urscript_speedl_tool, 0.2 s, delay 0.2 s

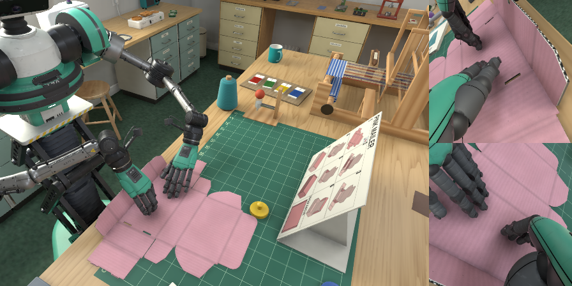R -220 704 575, -22 97 13, 85 25 -46, 96, tips 15 -12 122, 21 106 124, 4 106 125, -13 107 122, -28 104 102. L -99 747 697, 0 100 -3, 36 3 93, 30, tips 55 -104 74, 27 -143 97, 4 -154 102, -17 -145 97, -39 -120 88. Base. Camera 1615, 2 64 77, 100 -3 0

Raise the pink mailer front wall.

speedl(in_tool([0.000, 0.000, 0.000, 0.00, 0.00, 0.00]), a=5) # right
rq_move(49) # right
set_thumb([0.000, 0.000, 0.000]) # right
set_index([0.000, 0.000, 0.000]) # right
set_middle([0.000, 0.000, 0.000]) # right
set_ring([0.000, 0.000, 0.000]) # right
set_little([0.000, 0.000, 0.000]) # right
speedl(in_tool([-0.002, 0.001, 0.003, 0.00, 0.00, 0.00]), a=5) # left
rq_move(185) # left
set_thumb([0.000, 0.000, 0.000]) # left
set_index([0.000, 0.000, 0.000]) # left
set_middle([0.002, -0.005, -0.004]) # left
set_ring([0.000, 0.000, 0.000]) # left
set_little([0.000, 0.000, 0.000]) # left
set_base([0.000, 0.000, 0.00])
